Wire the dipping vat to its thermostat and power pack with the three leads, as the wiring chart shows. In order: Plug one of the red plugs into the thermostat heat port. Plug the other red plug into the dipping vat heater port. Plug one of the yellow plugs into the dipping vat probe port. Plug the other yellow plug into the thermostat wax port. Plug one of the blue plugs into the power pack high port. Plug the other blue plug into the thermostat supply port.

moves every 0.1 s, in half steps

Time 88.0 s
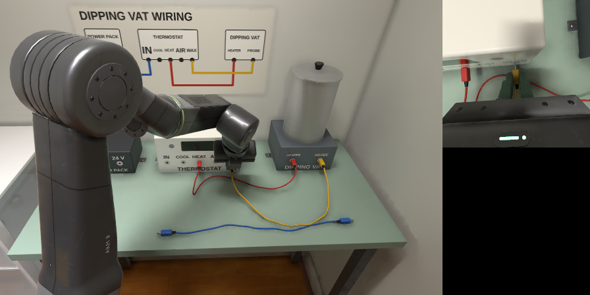C538 R510639403498591541600500505012e461534319

R496498505
R497498499
hold
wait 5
R497498499
R497498502
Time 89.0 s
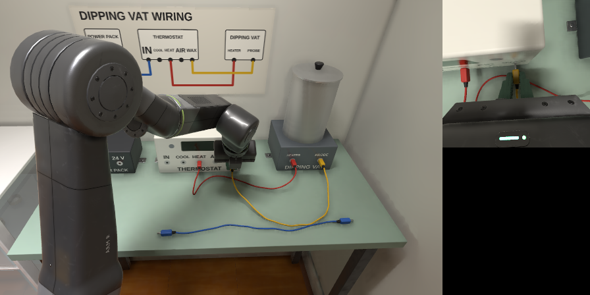C538 R510639403498591542600500505012e461534319

R497496504
R498496505
hold
R498496505
R498498505
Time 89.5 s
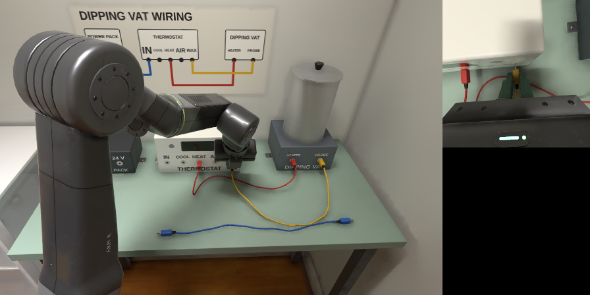C538 R510639404498591541600500505012e461534320

R498498508
hold
R498496508
R498496508
R499496510
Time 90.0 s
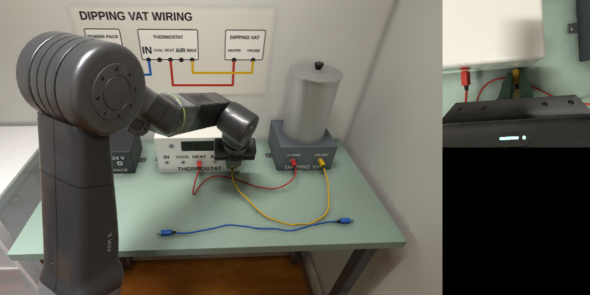C538 R510639405498591541600500505012e461534320

R497496511
R498498513
R498498513
R498498513
hold
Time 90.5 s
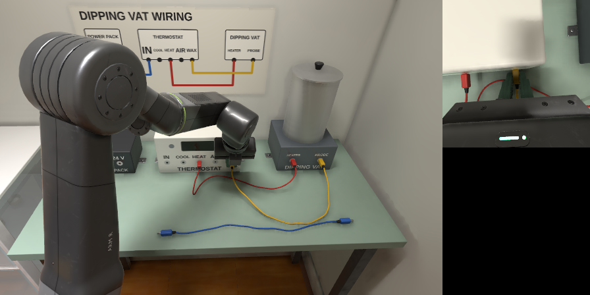C538 R510639406498591541600500505012e461535321

R498498513
hold
R498500501500500500500
R498498501503500501500
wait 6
R498498501
R497498499
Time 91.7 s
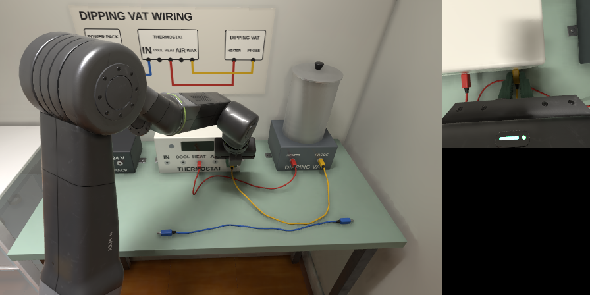C538 R510639406497591541600501505012e461535321

hold
hold
hold
R496498497
hold
hold
R498498497
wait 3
R499498494
hold
hold
R499498494500500500500
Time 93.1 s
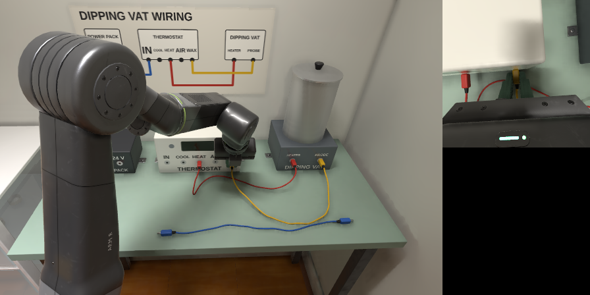C538 R510639406497591542600500505012e461534321

hold
R498496492
hold
R499498498500500500500
hold
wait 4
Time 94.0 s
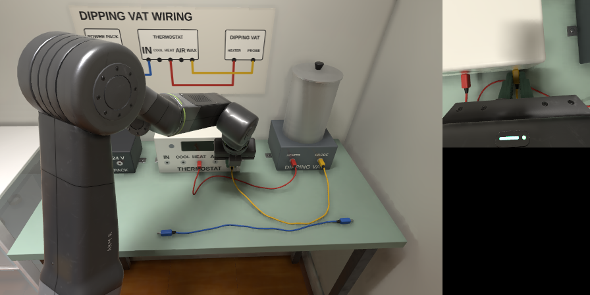C538 R510639406498591542600500505012e461534321

R499498498500498500516
hold
R499498498500500500500
hold
R499498498
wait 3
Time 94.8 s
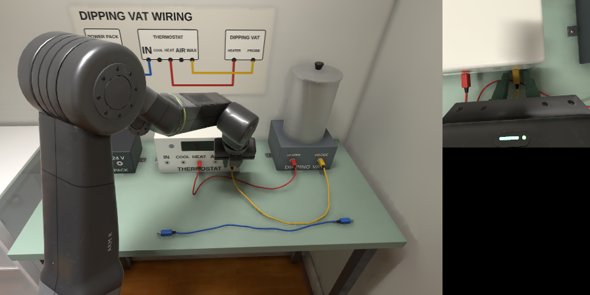C538 R510639406497591542600500505028e461534321

R499488494
R500478488
R498464480
R494458473500498500500
R488466470500488500500
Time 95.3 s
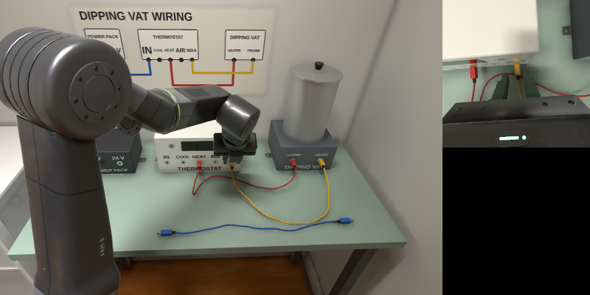C538 R509631401497591542600500507028e459532315

R483480470500478500500
R479486471500472500500
R475488468500470500500
R473490469500470500500
R475490468500470500500
